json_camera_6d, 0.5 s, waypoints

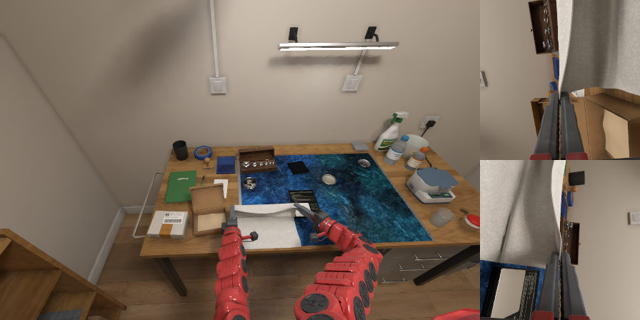R 248 201 906, -57 -34 75, -3 -90 -44, 2. L -32 210 897, -3 -43 90, 1 90 43, 2. Camera 1632, 0 -73 -69
{"right": {"position": [0.248, 0.201, 0.906], "rotation": [-0.820, 0.273, -0.503, -0.031, -0.898, -0.438], "gripper": 0.002}, "left": {"position": [-0.032, 0.210, 0.897], "rotation": [1.000, -0.024, 0.021, 0.012, 0.902, 0.431], "gripper": 0.002}}

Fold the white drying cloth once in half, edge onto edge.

{"right": {"position": [0.254, 0.281, 0.891], "rotation": [-0.818, 0.281, -0.502, -0.032, -0.893, -0.449], "gripper": 0.000}, "left": {"position": [-0.028, 0.290, 0.882], "rotation": [0.999, -0.031, 0.029, 0.015, 0.894, 0.447], "gripper": 0.000}}
